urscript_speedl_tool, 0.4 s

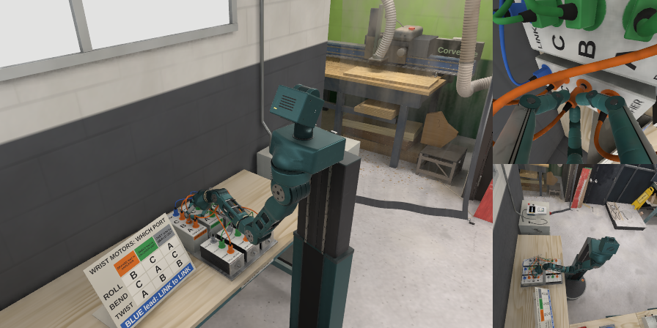R -300 1098 1496, -61 79 8, 30 32 -90, 14, tips 0 -18 152, 9 5 148, -16 9 152. Base. Camera 1252, -1 48 88, 100 2 0

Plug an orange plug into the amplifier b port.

speedl(in_tool([0.003, 0.002, 0.003, 0.00, 0.00, 0.00]), a=5)
rq_move(254)
set_thumb([0.000, 0.000, 0.000])
set_index([0.000, 0.000, 0.000])
set_middle([0.000, 0.000, 0.000])
set_base([0.000, 0.000, 0.000])
